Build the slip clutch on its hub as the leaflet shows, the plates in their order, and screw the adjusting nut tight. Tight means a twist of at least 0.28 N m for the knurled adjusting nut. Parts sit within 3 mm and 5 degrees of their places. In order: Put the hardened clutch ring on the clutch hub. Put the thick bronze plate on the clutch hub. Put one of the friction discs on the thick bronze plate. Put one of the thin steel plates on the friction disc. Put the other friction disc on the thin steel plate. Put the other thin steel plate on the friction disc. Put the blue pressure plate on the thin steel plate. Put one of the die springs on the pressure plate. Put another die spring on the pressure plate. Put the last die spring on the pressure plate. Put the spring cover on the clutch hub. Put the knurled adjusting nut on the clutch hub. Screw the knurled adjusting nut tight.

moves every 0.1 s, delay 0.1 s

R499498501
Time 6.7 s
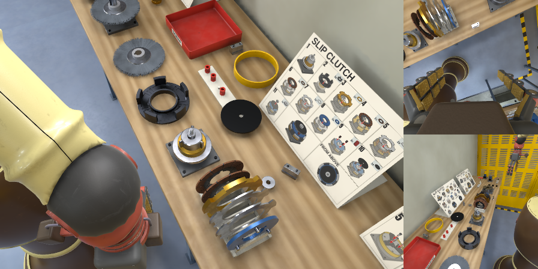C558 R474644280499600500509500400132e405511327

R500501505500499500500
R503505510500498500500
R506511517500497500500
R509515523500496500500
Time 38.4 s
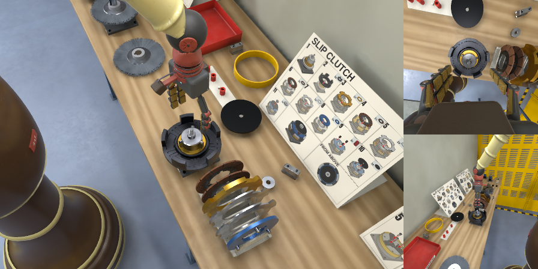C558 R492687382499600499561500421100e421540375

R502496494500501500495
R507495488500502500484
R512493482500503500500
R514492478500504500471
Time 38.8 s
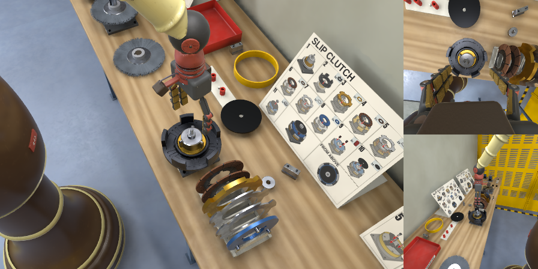C558 R494686379499600499560500420099e421540374

R516492474500504500500
R518493472500505500469
R518494471500505500500
R518496471500505499475
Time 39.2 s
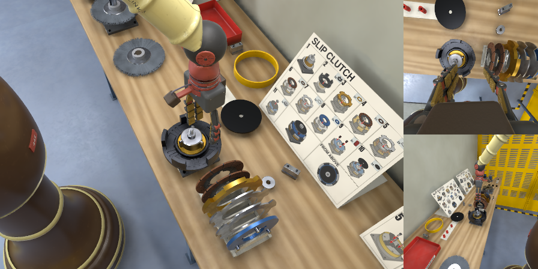C558 R501684368498600500554500416065e424542368

R518497470500505499500
R517498469500505500485
R516499470500504500500
R515501471500503499490
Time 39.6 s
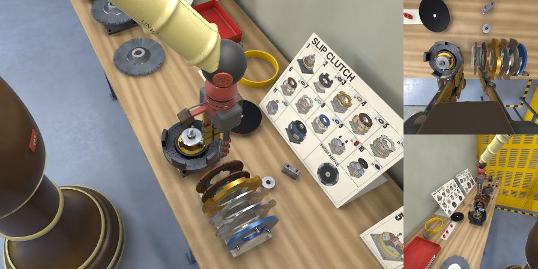C558 R510683354498600500547501412037e429547360

R514505471
R514508471499502499493
R513508474
R510507479500502500500
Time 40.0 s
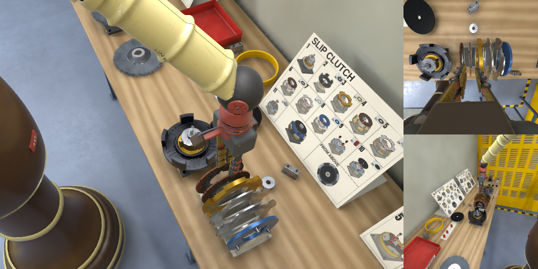C558 R517687341499600500545501411023e433553354

R506505485
R504503490
R501499495499500499500
R499498499499500499503
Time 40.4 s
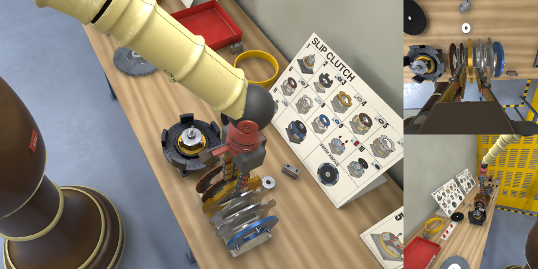C558 R519689336498600501544501410023e435557351

R498498501499500499503
R499499501500500500503
R499499501500500500503
R499498500500500500494
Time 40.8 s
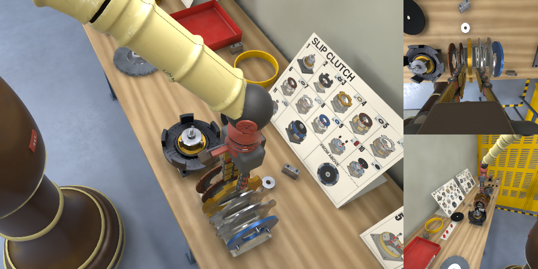C558 R519689336499600500544501410027e435557351

hold
hold
R499498501500500500504
hold
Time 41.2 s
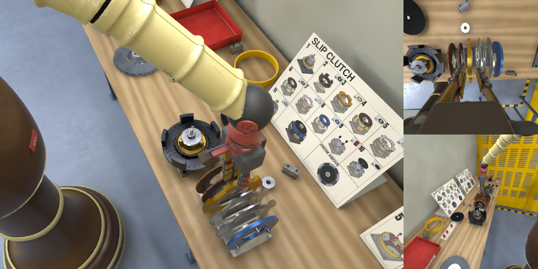C558 R519689336499600500544501410024e434557351

hold
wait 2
R498498501
R498498502
R498498502
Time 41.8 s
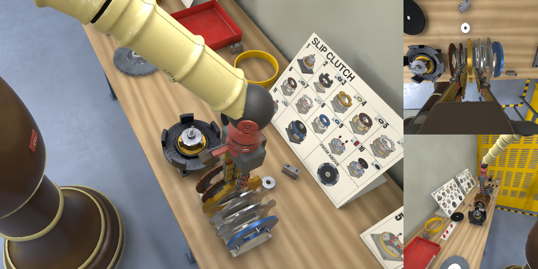C558 R519689336499600500544501410020e435557351

R498498502
hold
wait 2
R499499501
R499501501
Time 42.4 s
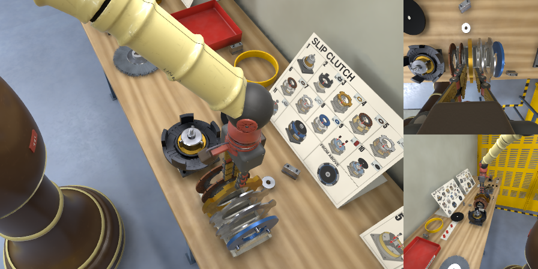C558 R519689337499600500544501410020e434557351

R499503501
R499504501
R499504501
R499504501
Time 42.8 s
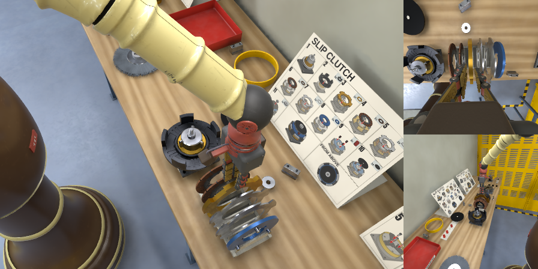C558 R519691337499600500544501410020e435558351

R499504501
R499504501
R499504500
R498504500
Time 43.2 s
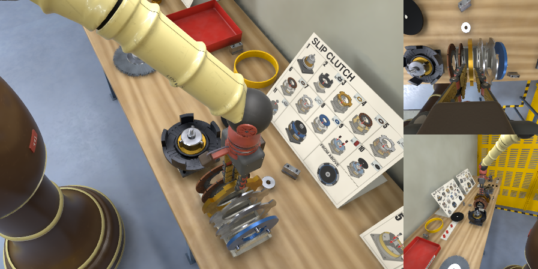C558 R519693337499600500544501410020e436560351

R498504500
R498504501
R499504500
R499504500
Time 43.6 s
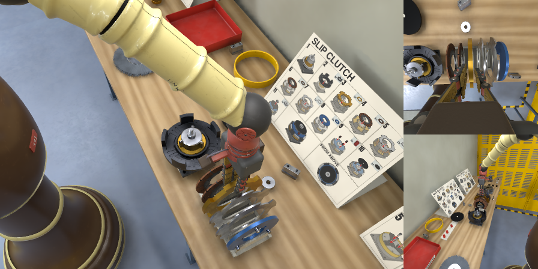C558 R519696337499600500544501410020e437562351

R499504500
R499503501
R499503501
R499504501
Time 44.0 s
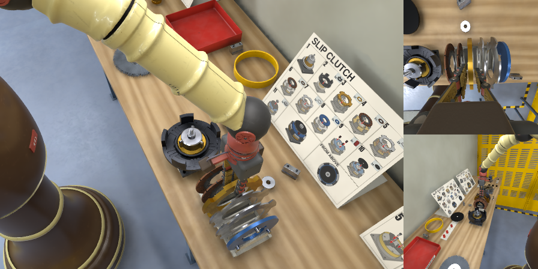C558 R519698337499600500544501410020e437563351

R499505500
R498504500
R498503501
R498502501
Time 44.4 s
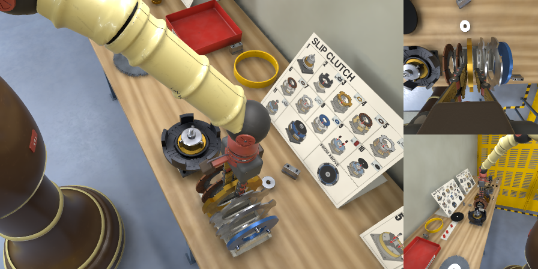C558 R519701337499600500544501410020e438565351

R499501501
hold
hold
R498498500500500499479
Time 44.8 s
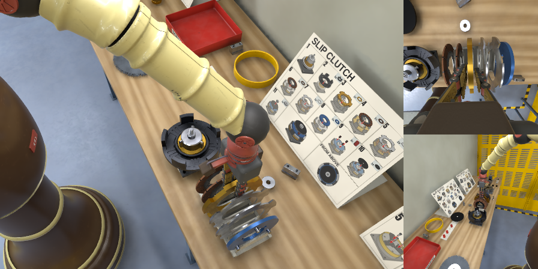C558 R519702337499600500544501410020e438565351

hold
hold
R499498501
hold
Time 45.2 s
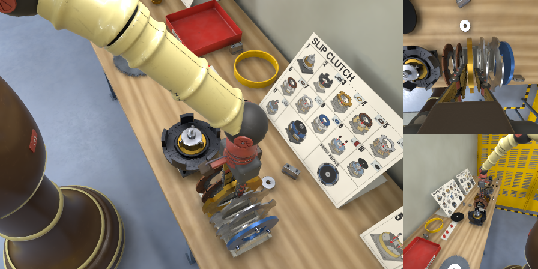C558 R519702337499600500544500410020e438565351

hold
hold
hold
hold
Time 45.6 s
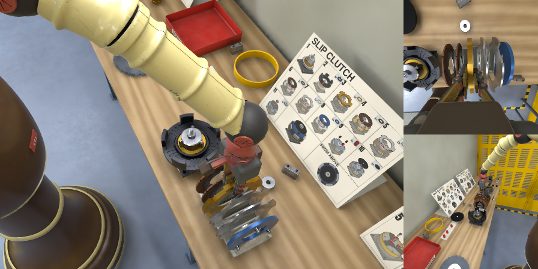C558 R519702337499600500544500410012e438565351

hold
hold
hold
hold
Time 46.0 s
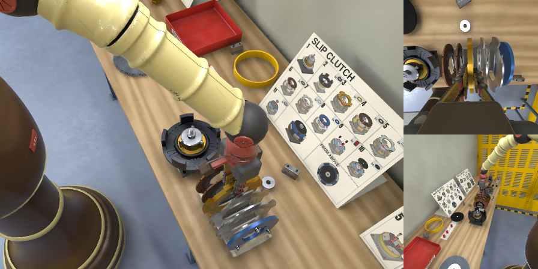C558 R519702337499600500544500410011e438565351

hold
R499492501
R499485501
R500475501
R501466501
R500458501
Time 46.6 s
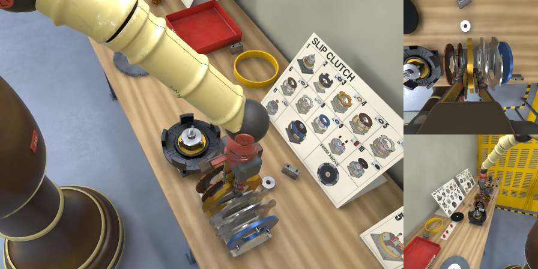C558 R519697337499600500544501410011e436560351

R500457500
R500458500
R500461501
R500459501
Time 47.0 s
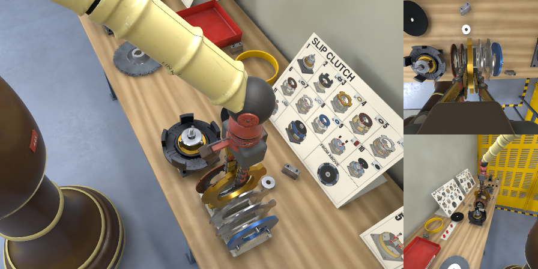C558 R519682337499600500544501410011e432551352

R499457501
R498456502
R498455502
R499460501
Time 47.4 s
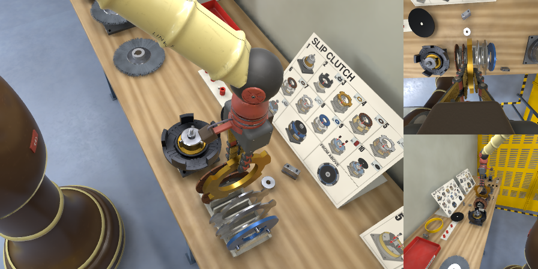C558 R519668337499600500544501410011e428545352

R499468501
R498478501499496500500
R499484501499491499500
R498488502499488499500
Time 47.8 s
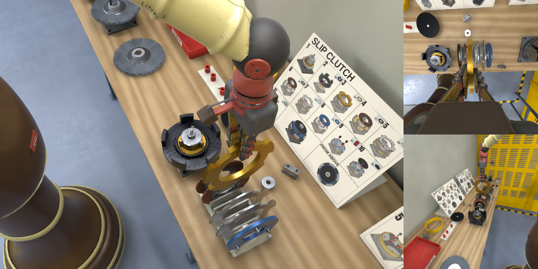C558 R519655337499600499548500412011e424539353

R497488503499487499500
R496487503499487499500
R495489503499488499500
R493491504499488499500
